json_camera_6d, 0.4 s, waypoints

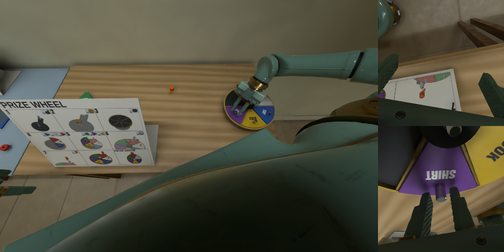R 218 -70 587, -37 69 62, 71 64 -30, 25. L -548 175 405, 0 43 90, -91 -37 18, 110. Base. Camera 567, 0 -43 -90
{"right": {"position": [0.218, -0.070, 0.587], "rotation": [0.606, -0.328, 0.725, 0.707, 0.641, -0.301], "gripper": 0.025}, "left": {"position": [-0.548, 0.175, 0.405], "rotation": [-0.410, 0.825, -0.390, -0.912, -0.369, 0.179], "gripper": 0.110}, "base": [0.000, 0.000, 0.000]}

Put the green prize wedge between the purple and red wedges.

{"right": {"position": [0.164, -0.126, 0.547], "rotation": [0.651, -0.382, 0.657, 0.694, 0.650, -0.309], "gripper": 0.025}, "left": {"position": [-0.548, 0.176, 0.405], "rotation": [-0.410, 0.825, -0.389, -0.912, -0.369, 0.179], "gripper": 0.110}, "base": [0.000, 0.000, 0.000]}
